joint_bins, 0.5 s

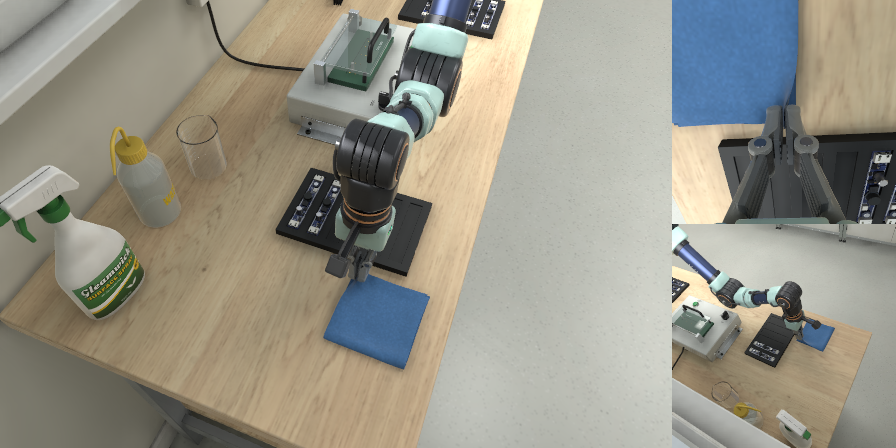R joints 27 34 83 0 -111 0, 480 -249 33, 9 -5 -99, -46 -89 1, 2. Torso joints 288. Base. Camera 875 -313 703, -59 4 -81, 9 100 -1

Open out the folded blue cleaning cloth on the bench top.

127 129 130 128 125 129 0 128 128 128 128
